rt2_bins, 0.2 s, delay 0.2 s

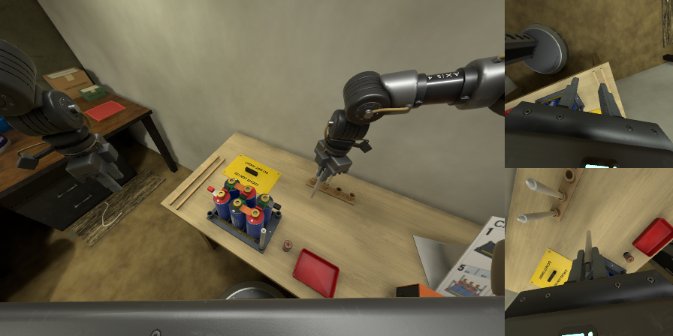R 481 -245 214, 0 0 -100, -97 -25 0, 13. L 404 370 297, 0 1 -100, 92 38 0, 37. Base. Camera 128 -1 674, 65 -1 -76, -1 -100 0

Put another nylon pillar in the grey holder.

0 113 164 125 127 127 162 255 128 128 128 128 128 128 168 128 128 128
